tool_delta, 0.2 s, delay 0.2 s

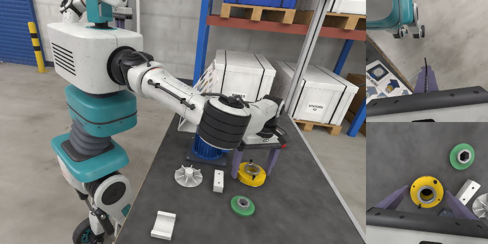R 284 503 590, 0 100 0, -98 0 -21, 118. L -296 196 1135, 0 100 0, -80 0 59, 4. Base. Camera 526, 4 48 88, 100 -8 0

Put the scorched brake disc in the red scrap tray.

R482513427500500500500 L500500500500500500497 B500500500
